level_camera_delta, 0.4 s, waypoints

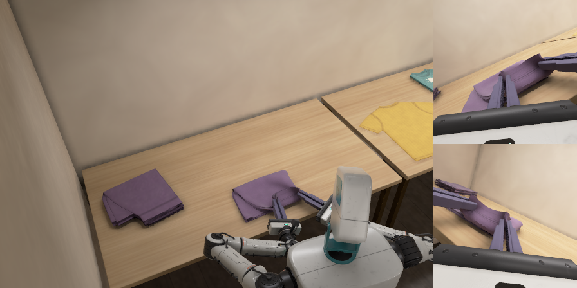R 295 1424 1257, -75 -1 66, 65 -23 73, 7. L 179 1418 1208, -12 7 99, 97 22 11, 7. Base. Camera 2278, -4 66 75, 100 6 0

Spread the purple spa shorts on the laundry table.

R504500496507501504498 L502500492507500504498 B500500500
